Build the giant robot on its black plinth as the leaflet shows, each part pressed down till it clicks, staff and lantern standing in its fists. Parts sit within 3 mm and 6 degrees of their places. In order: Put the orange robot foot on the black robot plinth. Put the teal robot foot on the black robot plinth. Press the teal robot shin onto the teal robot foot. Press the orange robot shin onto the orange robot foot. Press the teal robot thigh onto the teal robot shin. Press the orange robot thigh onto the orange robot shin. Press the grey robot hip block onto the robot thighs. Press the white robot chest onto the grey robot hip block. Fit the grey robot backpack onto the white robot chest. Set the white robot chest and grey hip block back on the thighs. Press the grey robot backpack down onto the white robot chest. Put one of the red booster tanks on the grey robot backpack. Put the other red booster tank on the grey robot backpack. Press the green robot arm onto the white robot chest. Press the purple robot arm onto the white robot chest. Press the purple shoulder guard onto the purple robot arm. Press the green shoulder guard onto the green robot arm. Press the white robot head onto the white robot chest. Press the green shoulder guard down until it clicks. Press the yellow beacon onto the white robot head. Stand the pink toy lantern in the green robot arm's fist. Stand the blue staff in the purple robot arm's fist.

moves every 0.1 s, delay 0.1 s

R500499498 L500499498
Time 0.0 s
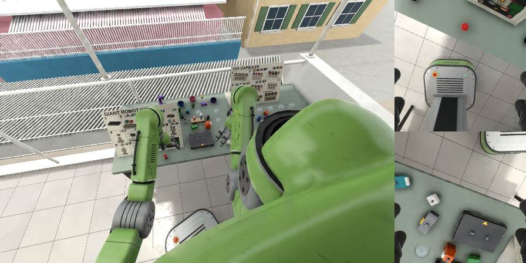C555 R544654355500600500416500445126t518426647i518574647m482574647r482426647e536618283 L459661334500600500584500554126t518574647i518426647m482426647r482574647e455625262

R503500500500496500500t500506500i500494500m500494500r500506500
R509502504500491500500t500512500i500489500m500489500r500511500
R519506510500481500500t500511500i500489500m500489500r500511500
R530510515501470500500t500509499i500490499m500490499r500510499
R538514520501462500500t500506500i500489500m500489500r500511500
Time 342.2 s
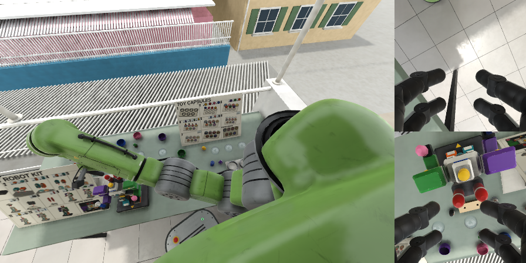C555 R420637310501600506400500504043t518470647i518530646m482530647r482470646e489603286 L362679213500600500468500405033t518524647i518476647m482476646r482524647e437632218

R527518550499500500500
R526521549499500500500
R526521549499500500500
R526521549499500500500
R526521549
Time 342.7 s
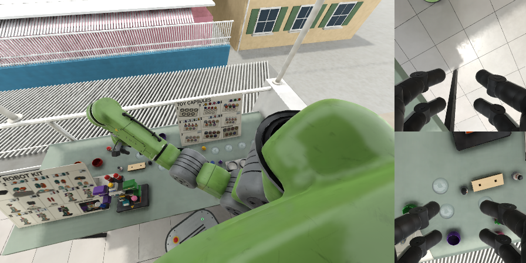C555 R434648336500600503400500504043t518470647i518530646m482530647r482470646e496612297 L362679212500600500468500405033t518524647i518476647m482476646r482524647e437632218

R526521549499500500500
R526521549
R525521548499501500500
R524519544
R521516539500500501500
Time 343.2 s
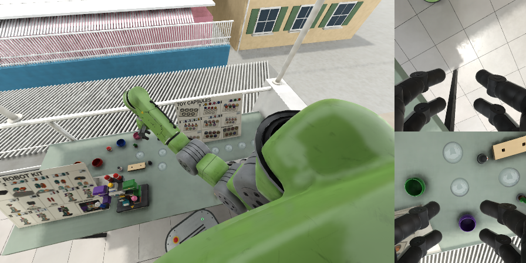C555 R447660362501600500400501505043t518470647i518530646m482530647r482470646e499616309 L362679212500600500468500405033t518524647i518476647m482476646r482524647e437632218

R516512528
R510507518
R505503508
hold
hold
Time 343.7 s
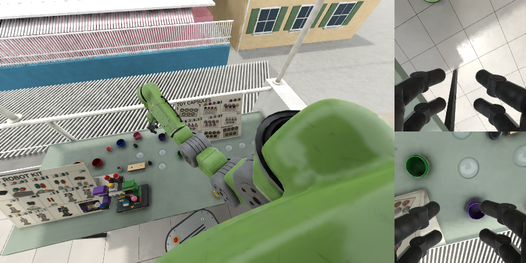C555 R451664371500600500400500505043t518470647i518530646m482530647r482470646e501617314 L362679212500600500468500405033t518524647i518476647m482476646r482524647e437632217

R501499499500500500500
Re503476497
hold
hold
hold
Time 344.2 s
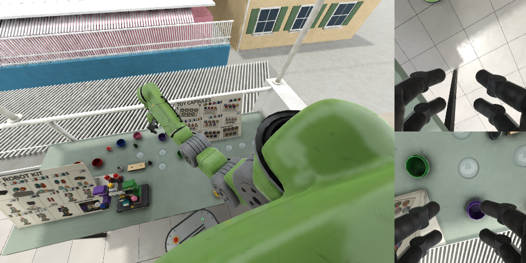C555 R451664371500600500400500505043t518470647i518530646m482530647r482470646e501617314 L362679212500600500468500405033t518524647i518476647m482476646r482524647e437632217

hold
hold
hold
hold
hold
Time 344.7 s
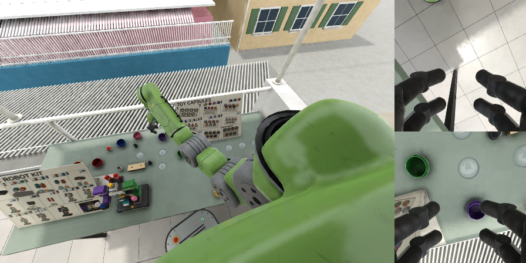C555 R451664371500600500400500505043t518470647i518530646m482530647r482470646e501617314 L362679212500600500468500405033t518524647i518476647m482476646r482524647e437632218

done
